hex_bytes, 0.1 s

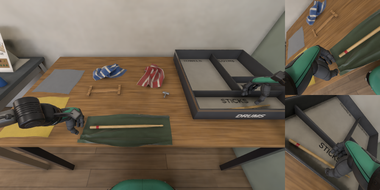R 532 423 368, 3 98 -19, -14 19 97, 53, tips 15 14 125, 21 82 126, 4 83 125, -13 83 122, -27 88 109. L -275 459 226, 0 98 -21, 0 -21 -98, 22, tips 15 -28 124, 21 -65 126, 4 -66 125, -13 -66 122, -27 -68 109. Base. Head 0 43. Camera 537, 0 74 67, 100 0 0

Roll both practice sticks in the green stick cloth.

80E81D81F7B77FF7F9A568008258008007C48008007CE8028007C97FF8017E5804800800800800800800C3B800800800800800800800800800800800800800800800800800800800800
